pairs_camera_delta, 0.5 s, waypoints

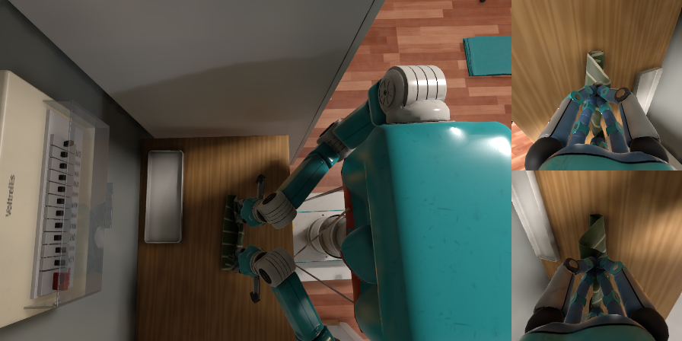R -36 125 997, -42 14 90, 60 78 16, 1, tips 0 -10 124, 6 0 124, 0 4 127, -7 0 125. L -42 253 974, -42 14 90, -67 61 -42, 3, tips 0 10 124, 9 0 126, 0 -6 127, -6 0 125. Base. Camera 1111, 0 -18 -98

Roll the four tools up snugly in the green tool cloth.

R: position x=-16 y=-3 z=-18 rotation rx=+0.5 ry=-3.2 rz=+0.6 grip=-1 thumb thumb_x=+0 thumb_y=+11 thumb_z=-6 index index_x=-17 index_y=+0 index_z=-10 middle middle_x=+0 middle_y=-19 middle_z=-11 ring ring_x=+19 ring_y=+0 ring_z=-12 | L: position x=-16 y=-4 z=-18 rotation rx=+0.0 ry=-2.8 rz=+0.5 grip=-3 thumb thumb_x=+0 thumb_y=-11 thumb_z=-6 index index_x=-21 index_y=+0 index_z=-13 middle middle_x=+0 middle_y=+21 middle_z=-11 ring ring_x=+18 ring_y=+0 ring_z=-11 | base forward=+0 left=+0 turn_left=+0.0
